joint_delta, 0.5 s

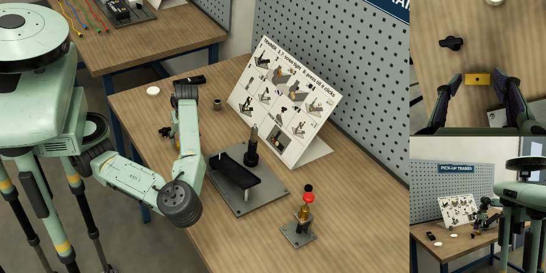R joints 51 97 -70 137 -68 83 -11, 509 163 41, -4 26 -97, 99 16 0, 66. Torso joints 603. Base. Camera 469 -876 1037, 8 72 -69, 99 -10 1

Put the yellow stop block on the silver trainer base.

R502494486506486493501500
